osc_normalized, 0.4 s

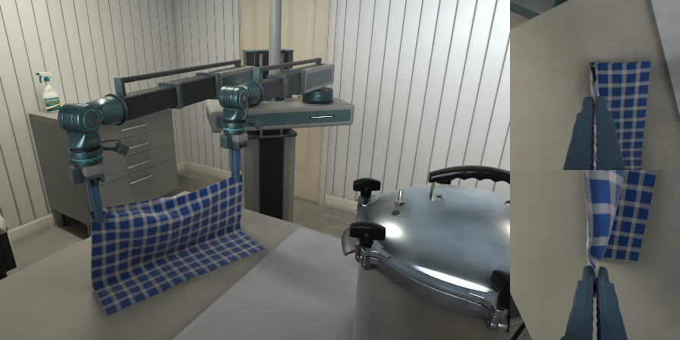R 710 -622 194, -1 0 -100, 89 46 0, 3. L 526 -264 195, 0 -1 -100, 89 46 0, 2. Camera 1536 -402 597, -92 18 -35, 20 98 -1

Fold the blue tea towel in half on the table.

[-0.268, -0.148, 0.000, 0.002, 0.000, 0.015, 0.84, -0.269, -0.147, 0.001, 0.003, -0.001, 0.014, 0.96]
